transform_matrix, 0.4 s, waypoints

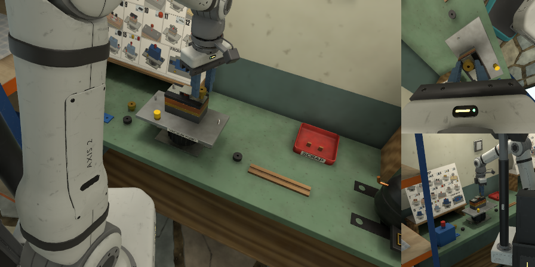R 288 391 194, 0 0 -100, -82 -57 0, 32. Base. Camera 206 -188 648, 11 68 -72, 99 -8 8
matrix: 0.566 -0.825 0.000 0.288 -0.825 -0.566 0.002 0.391 -0.002 -0.001 -1.000 0.194; gripper: 0.032
base: 0.000 0.000 0.000

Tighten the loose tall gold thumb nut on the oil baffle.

matrix: 0.999 -0.048 -0.002 0.288 -0.048 -0.999 0.000 0.391 -0.002 0.000 -1.000 0.194
